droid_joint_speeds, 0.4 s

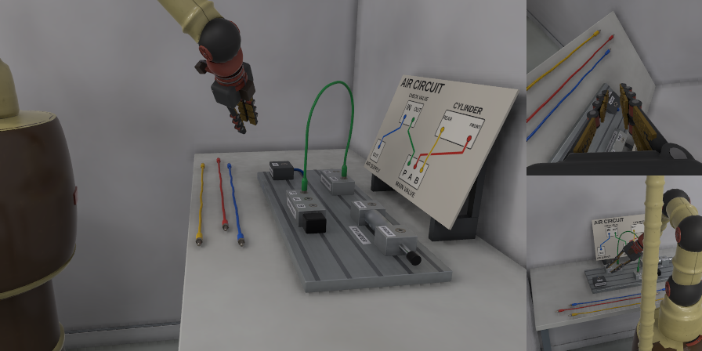R joints 20 -8 83 62 62 55 -12, 610 -3 962, 35 63 -69, 64 37 67, 24. Torso joints 257. Camera 322 -1012 1138, 30 91 -29, 95 -32 0

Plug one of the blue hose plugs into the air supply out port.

[-0.42, 0.11, -0.16, -0.19, -0.67, 0.03, -0.46, 0.82, 0.000]
